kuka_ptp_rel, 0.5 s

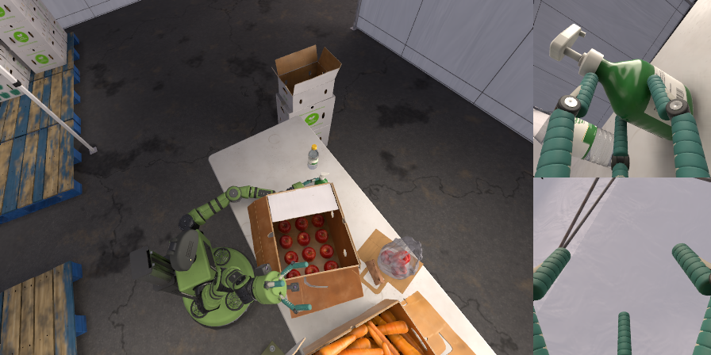R joints 147 -4 67 35 137 25 106, 461 -396 766, 64 -30 71, 66 69 -30, 102. L joints 95 17 -110 48 -6 -31 -96, 849 163 86, 100 -1 4, 1 -87 -50, 57. Torso joints 385. Camera 410 -477 1455, 11 50 -86, 92 -37 -10

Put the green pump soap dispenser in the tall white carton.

R: GRIP(102.0)
L: PTP_REL {A1 3.35, A2 11.04, A3 -0.93, A4 22.27, A5 1.65, A6 -13.45, A7 -3.05}
L: GRIP(50.0)
